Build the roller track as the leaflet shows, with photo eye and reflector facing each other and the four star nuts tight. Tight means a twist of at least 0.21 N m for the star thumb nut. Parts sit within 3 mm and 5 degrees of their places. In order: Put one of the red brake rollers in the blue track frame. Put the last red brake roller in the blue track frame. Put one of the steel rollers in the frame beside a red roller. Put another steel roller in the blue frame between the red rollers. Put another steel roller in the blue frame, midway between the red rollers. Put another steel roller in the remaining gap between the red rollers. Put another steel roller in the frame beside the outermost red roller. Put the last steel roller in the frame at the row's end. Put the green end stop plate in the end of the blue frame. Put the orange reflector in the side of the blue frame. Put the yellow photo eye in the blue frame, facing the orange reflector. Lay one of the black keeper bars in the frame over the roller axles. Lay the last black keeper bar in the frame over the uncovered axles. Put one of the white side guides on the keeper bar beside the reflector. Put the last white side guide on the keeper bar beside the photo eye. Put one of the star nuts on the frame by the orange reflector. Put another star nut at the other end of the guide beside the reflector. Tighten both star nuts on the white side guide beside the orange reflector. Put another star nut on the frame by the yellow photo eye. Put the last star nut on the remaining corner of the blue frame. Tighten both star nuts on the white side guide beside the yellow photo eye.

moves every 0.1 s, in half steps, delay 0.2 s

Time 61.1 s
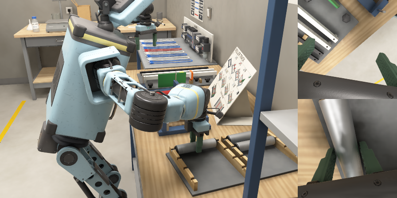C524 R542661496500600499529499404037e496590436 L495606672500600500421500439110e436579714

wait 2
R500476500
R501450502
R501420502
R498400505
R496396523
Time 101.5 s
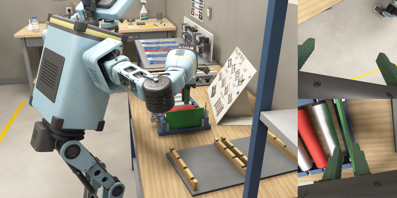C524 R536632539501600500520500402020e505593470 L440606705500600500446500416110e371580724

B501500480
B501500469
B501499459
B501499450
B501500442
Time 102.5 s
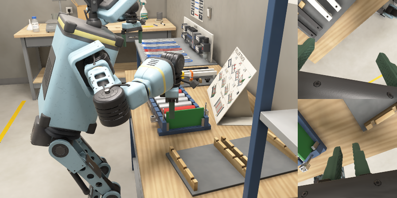C524 R517632504501600500489500401020e470593449 L477606692500600500423500436110e413580731

B502499422
B502499424
B502499427
B501500432
B501500438
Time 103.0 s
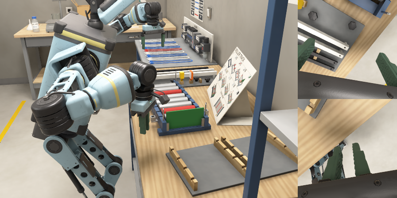C524 R490632478500600500460500408020e429593439 L507606669500600500408500462110e457580725

B501500446
B501499454
B501499463
B501500473
B501500484
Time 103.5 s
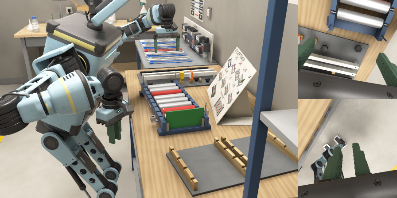C524 R466632465500600500442500419020e396593440 L523606648500600500402500482110e489580712

hold
hold
hold
hold
hold
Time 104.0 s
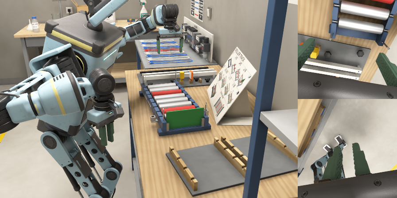C524 R462632463500600500439500421020e389593441 L526606643500600500401500486110e496580708

R503498501500500500521 L502502504500500500460
R513492511 L513510516500500500460
R528484521 L529522532500500500460
R547472536 L547534552500500500460
R563462548 L560544568500500500460
R569460551 L565548574500500500468
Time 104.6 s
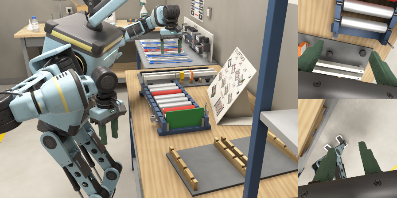C524 R464630465500600500439500421041e393591440 L529608647500600500401500486075e494581710

R569460551 L565548574
R563462548 L564548572
R555466543 L564548572
R542476532 L564552572
R527486520e532480508 L562556569
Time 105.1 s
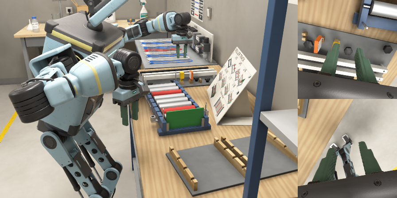C524 R482619478500600499439499421041e419581437 L546621666499600500401499486028e489586714

R511494508 L554564557502502499500e511508494
L541566546e511508494
L524554528e501510497
R500498500 L510538510
L503522501
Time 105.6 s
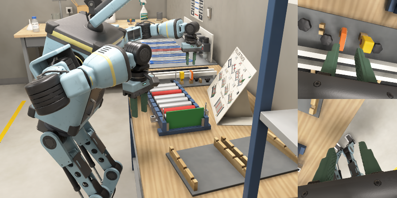C524 R488616483500600499439499421041e428577438 L561638683499600500401499487028e491589712

hold
hold
hold
L499512498
L501528497500498500500
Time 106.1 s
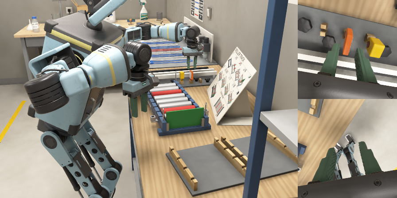C524 R488615483500600499439500421041e427576438 L562643684499600501401499487028e491590712

L501540497
L500542500
L500536500
L500524500
L500510500
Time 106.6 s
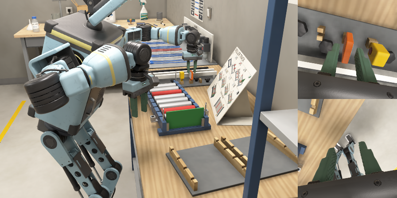C524 R488615483500600499439500421041e427576438 L562650684499600501401499486028e491592712

L500502500
L500500500499500498472
hold
hold
hold
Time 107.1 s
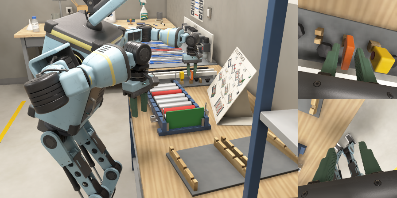C524 R488615483500600499439500421041e427576438 L562654684500600500401500486022e491593712

hold
hold
L500478500
L500450500
L500422500
L500404496
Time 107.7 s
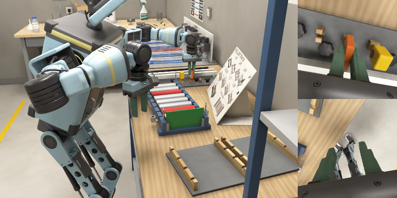C524 R488615483500600499439500421041e427576438 L563650684500600500401500486012e491593712

L500396484
L501402468501498502500e524472485
L500424441e531474478
L500448416e538484470
L501472402e543490463
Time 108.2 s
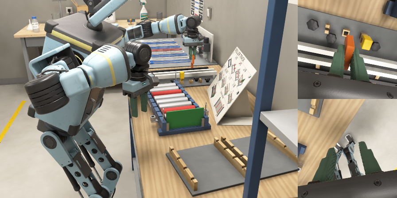C524 R488616483500600499439500421041e427576438 L563625679500600500401500485012e493587711

L502494394498498501500e544494460
L501504393e543498458
L501500393e545498453
L501496393e547496445
L501500393500498500500e545496441
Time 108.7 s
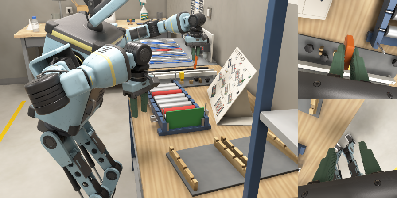C524 R488615483500600499439500421041e428577438 L563620651499600500401500484012e504584701

L501502393e543496438
L502502394500498500500e542496431
L502500394e539496429
L501500393e536494424
L499500394500498500500
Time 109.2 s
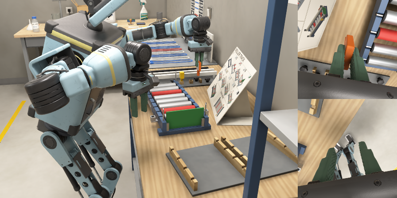C524 R488615483500600499439500421041e427576438 L563620621499600501401500483012e517583684

L499498394
L501500393
L501500393499498498500
L501500393e511490407
L500502395e506488406
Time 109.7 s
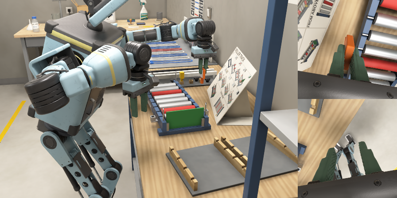C524 R488615483500600499439500421041e427576438 L563620592499600501402500482012e526582660

L500516400e501500406
L501538410498498501500e497514415
L501564440
L500578470
L500568491499500498500
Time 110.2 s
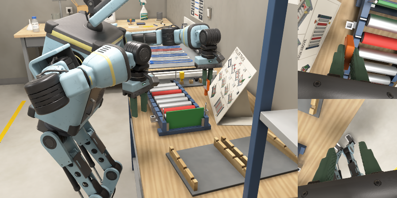C524 R488615483500600499439500421041e427576438 L563626565499600500402499480012e527582634

L502544499
L501520502
hold
hold
L500500500
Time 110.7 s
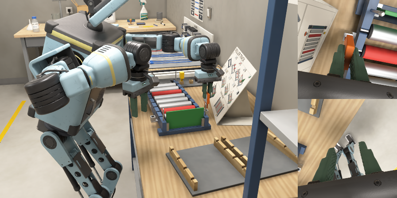C524 R488615483500600499439500421041e427576438 L563638563500600500402500480012e527589631

L500502500
L499510498500502500500
L499520498500504500500
L499522498
L500518500
L500510500
L500504500
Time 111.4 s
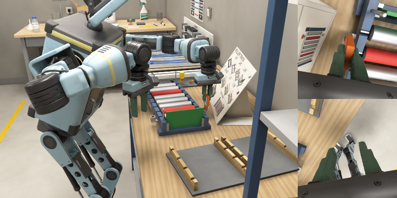C524 R488615483500600499439500421041e427576438 L562642563500600500402500482012e527591631

hold
hold
L500506500
L500514500
L500516500
L500512500
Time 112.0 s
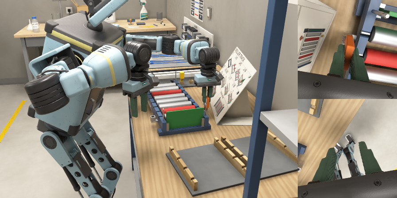C524 R488615483500600499439500421041e427576438 L562644563500600500402500482012e527592631

L500506500
hold
hold
L500502500500500500513
hold
hold
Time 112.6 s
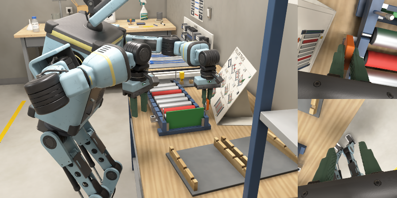C524 R488615483500600499439500421041e427576438 L562646563500600500402500482012e527594631

hold
hold
hold
L500478500
L500454504e502470504
L496438527
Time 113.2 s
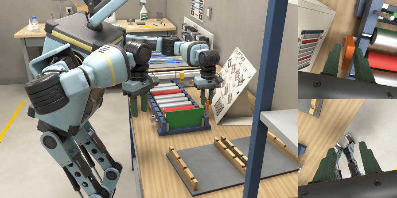C524 R488615483500600499439500421041e427576438 L562646563500600500402500482025e527594631

L493438554500500500516
L489462581
L489486597
L488500604501502502500e491502605
L487500605e485500602
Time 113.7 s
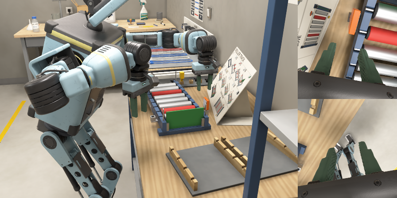C524 R488615483500600499439500421041e427576438 L561633576500600500402500482041e528587643

L487500605e478502598
L487502605e472504595
L486502603500502500500e467504593
L486500603e462502589
L487500605501502502500e456502586
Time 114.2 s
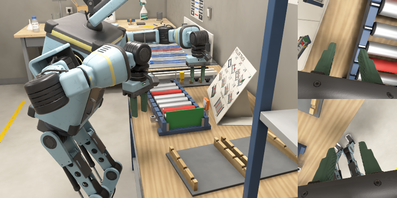C524 R488615483500600499439500421041e427576438 L557633605500600500401500483041e523588671

L488498604e452500579
L486500603e449500573
L486502603e443500572
L487500605500502500500
L488498604
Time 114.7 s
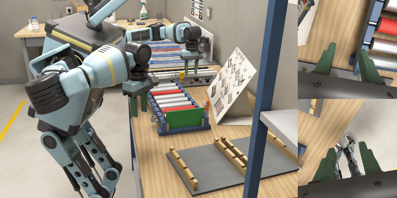C524 R488615483500600499439500421041e427576438 L554633634500600500401500484041e510588694

L486500603
L486502603
L488504604503502501500
L489508602
L488524591
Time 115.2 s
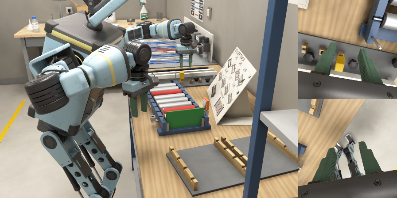C524 R488615483500600499439500421041e427576438 L550633663500600500401500485041e493589711

L491538575500500500500
L494540544
L497532515
L501520502
hold
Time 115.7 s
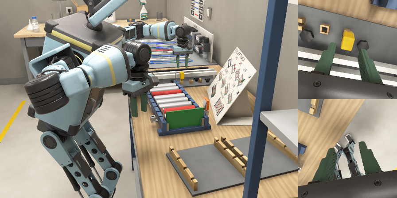C524 R488615483500600499439500421041e427576438 L548641682499600500401499486041e480589718

hold
hold
L499512498
L499528498
L498540501
L498544501
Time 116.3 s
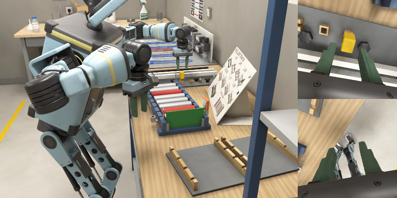C524 R488615483500600499439500421041e427576438 L548643682500600500401500486041e480590718

L500538500
L500524500
L500512500
hold
hold
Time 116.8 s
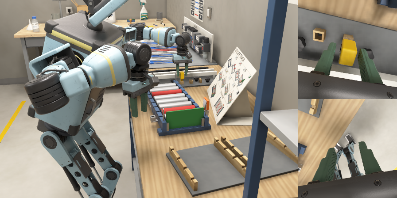C524 R488615483500600499439500421041e427576438 L548653682499600500401499486041e480592718

L500500500500500500474
hold
hold
hold
hold
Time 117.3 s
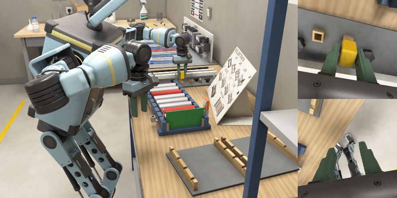C524 R488615483500600499439500421041e427576438 L548654682500600500401500486024e480592718

hold
L500478500
L500452500
L500424500
L501404497
L498398488
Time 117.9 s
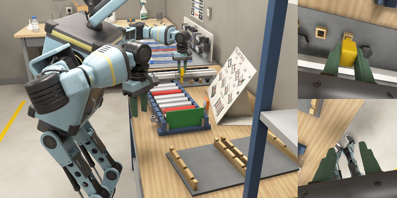C524 R488615483500600499439500421041e427576438 L548647682500600500401500486024e480591719

L490404473e517480493
L482422451e523482488
L474442428e530486484
L469470410500498500500e532490483
L465488403
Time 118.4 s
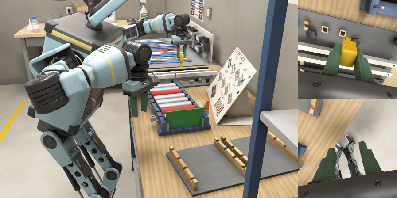C524 R488615483500600499439500421041e427576438 L545622674500600500401500486024e483587717

L464498401
L464500401499498503500
L464502401
L464500401
L464500401e555488450
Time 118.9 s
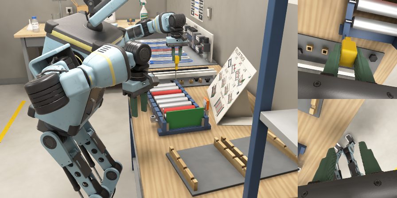C524 R488615483500600499439500421041e427576438 L535619647500600501401500484024e493585710

L467500402
L467500402498498501500
L464502401
L464500401499498498500
L464500401e550484416
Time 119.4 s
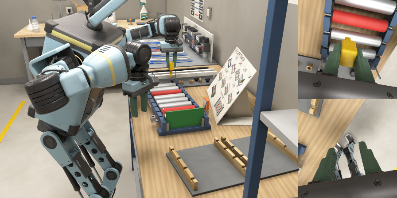C524 R488615483500600499439500421041e427576438 L525620620499600501401499483024e509583695

L464500401e544482410
L465498403e539486404
L467500402498498501500e532488400
L464502401e526488397
L464498401
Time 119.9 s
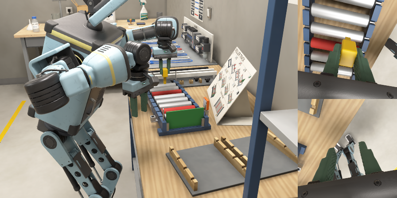C524 R488615483500600499439500421041e427576438 L516619593500600501402500482024e522579671

L465498403
L465500403500498500500
L465504403
L467520406
L471540418e490512419
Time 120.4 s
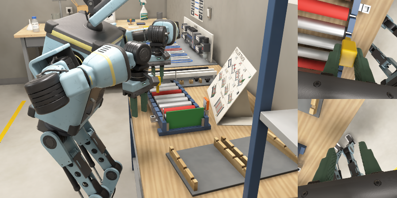C524 R488615483500600499439500421041e427576438 L506620566500600501402500481024e527576642

L480564447e494526451
L491576475e499540478
L499564494e503536496
L500544500e503524505
L501520502
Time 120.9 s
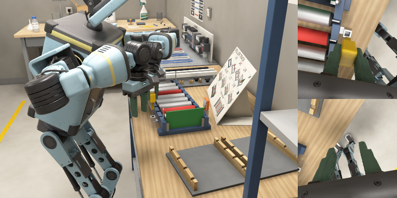C524 R488615483500600499439500421041e427576438 L500634550500600501402500481024e525582623

hold
hold
hold
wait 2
L500510500
L500522500
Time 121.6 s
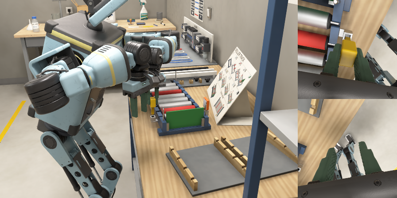C524 R488615483500600499439500421041e427576438 L500638550500600501402500481024e525585623

L500524500
L499520498
hold
L500504500
hold
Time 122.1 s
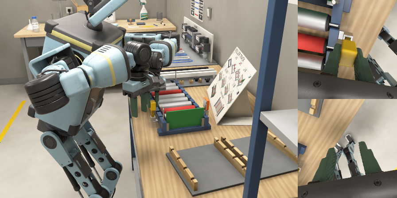C524 R488615483500600499439500421041e427576438 L500643550500600501402500481024e525587623

hold
L500506500
L500512500
L500514500
L500512500
hold
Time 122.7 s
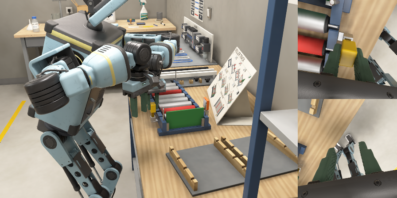C524 R488615483500600499439500421041e427576438 L500645550500600501402500481024e525588623

L500502500
hold
hold
L500500500500498500513
hold
hold
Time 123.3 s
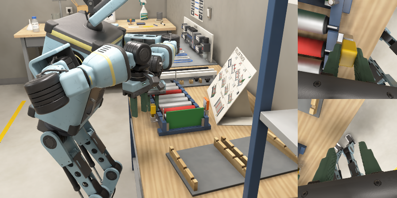C524 R488615483500600499439500421041e427576438 L500646550500600501402500481025e525589623

hold
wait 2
L500476500
L502452504
L505438527500488500500
L511440553500476500493e509460554
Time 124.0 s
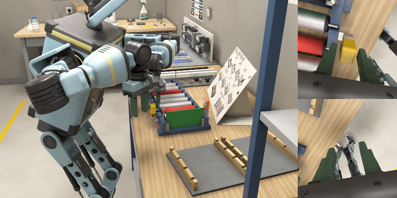C524 R488615483500600499439500421041e427576438 L500643550500600500402500480037e525589623

L514462572500468500500
L516486580500464500500
L518498583501462502500
L516500584501462502500
L516500584500462500500
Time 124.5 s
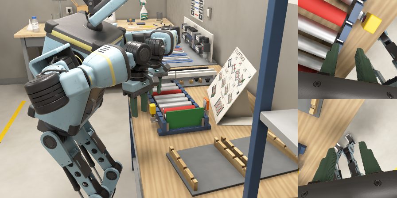C524 R488615483500600499439500421041e427576438 L504632567500600500411500455030e527582638

L516500584502462499500
L516500584503462501500
L514500584501464502500e476496590
L514500584500464500500
L515500585500462500500
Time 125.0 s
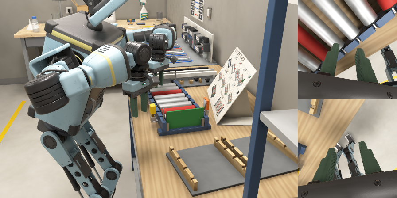C524 R488615483500600499439500421041e427576438 L508632590500600500433500426030e525583663

L515500585500462500500
L513500586502462499500
L512500585502462499500
L510502586501462502500
L507502585501462502500
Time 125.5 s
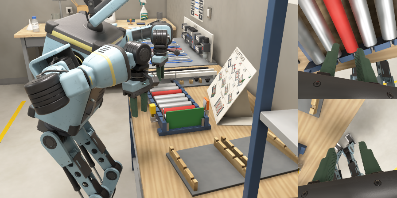C524 R488615483500600499439500421041e427577438 L512632614500600500463500407030e514583689

L506500583502462499500e429500570
L504500582502464499500e424500566
L501500581500464500500e421504559
L499502582500462500500
L497500582500462500500
